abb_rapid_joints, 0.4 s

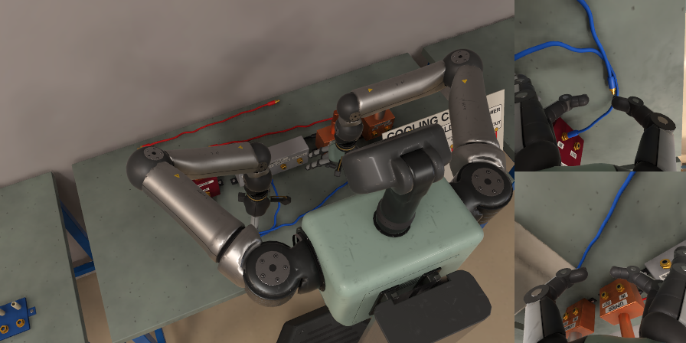R joints 95 33 -112 115 -72 -8 116, 454 -154 90, 5 -4 -100, 58 81 0, 30, tips 0 -26 129, 23 102 130, 0 21 130, -23 102 130. L joints 99 31 -121 124 -67 -9 150, 401 155 77, 3 5 -100, -88 48 0, 30, tips 0 25 129, 23 -100 131, 0 -23 131, -23 -102 129. Torso joints 825. Base. Camera -241 353 1372, 52 -17 -84, -37 -93 -4
T_ROB_R: MoveAbsJ [95.3,33.1,-112.2,115.4,-72.3,-7.6,116.3], vmax, fine, tool0;
T_ROB_R: g_MoveTo 29.7;
T_ROB_R: Set_thumb [0.0,-26.4,128.8];
T_ROB_R: Set_index [23.0,101.6,129.9];
T_ROB_R: Set_middle [0.0,20.9,129.7];
T_ROB_R: Set_ring [-23.0,101.6,129.9];
T_ROB_L: MoveAbsJ [99.2,31.3,-120.6,123.8,-66.6,-8.9,150.4], vmax, fine, tool0;
T_ROB_L: g_MoveTo 30.4;
T_ROB_L: Set_thumb [0.0,24.9,128.8];
T_ROB_L: Set_index [23.0,-100.1,131.4];
T_ROB_L: Set_middle [0.0,-23.2,130.6];
T_ROB_L: Set_ring [-23.0,-102.4,129.2];
Set_torso [824.9];
Set_base [0.0,0.0,0.0];

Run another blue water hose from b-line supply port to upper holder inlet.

T_ROB_R: MoveAbsJ [96.9,32.5,-113.0,117.4,-72.5,-5.9,134.6], vmax, fine, tool0;
T_ROB_R: g_MoveTo 29.4;
T_ROB_R: Set_thumb [0.0,-24.6,128.5];
T_ROB_R: Set_index [23.0,102.6,128.2];
T_ROB_R: Set_middle [0.0,22.6,130.5];
T_ROB_R: Set_ring [-23.0,102.6,128.2];
T_ROB_L: MoveAbsJ [97.9,33.3,-120.7,125.7,-67.3,-10.6,160.7], vmax, fine, tool0;
T_ROB_L: g_MoveTo 29.8;
T_ROB_L: Set_thumb [0.0,24.2,128.5];
T_ROB_L: Set_index [23.0,-103.7,128.4];
T_ROB_L: Set_middle [0.0,-23.7,130.7];
T_ROB_L: Set_ring [-23.0,-102.3,129.6];
Set_torso [820.6];
Set_base [-0.2,0.0,0.0];
